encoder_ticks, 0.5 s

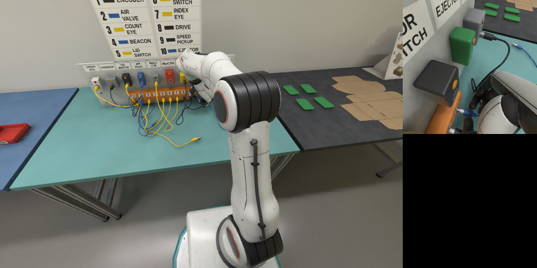R joints -11 24 84 -43 71 104, 744 69 884, 38 33 -86, -3 -93 -37, 7, tips 24 46 154, 25 88 157, 9 62 105, -14 57 94, -30 56 84. Torso joints 343. Base. Head -8 49. Camera 19 146 1407, 65 -9 -75, -14 -99 0
1922,2318,3005,1559,2858,3228,7,24,46,154,25,88,157,9,62,105,-14,57,94,-30,56,84,343,0,0,2048,1960,2601

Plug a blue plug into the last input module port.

1921,2315,3013,1559,2845,3238,1,24,50,154,26,83,157,9,62,105,-14,57,93,-30,56,84,343,0,0,2048,1961,2601
